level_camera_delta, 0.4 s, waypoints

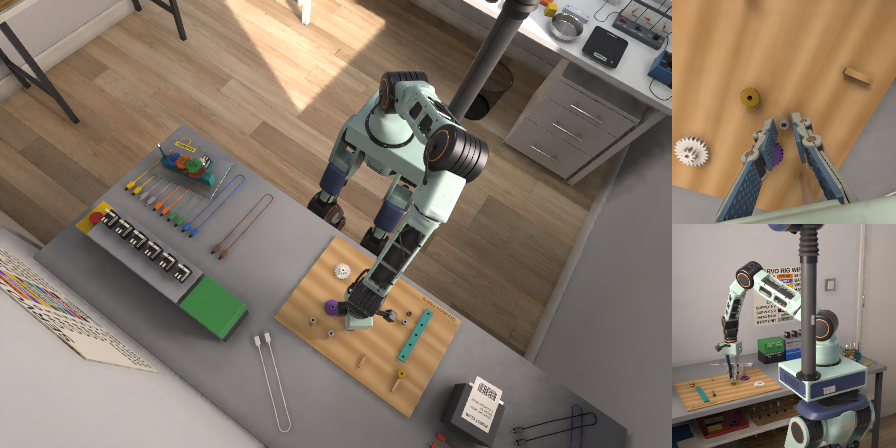R 165 1134 201, 0 100 0, 3 0 -100, 23. Base. Camera 1173, 10 91 40, 99 -11 0

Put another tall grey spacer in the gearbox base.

R500500500500501500485 B500500500
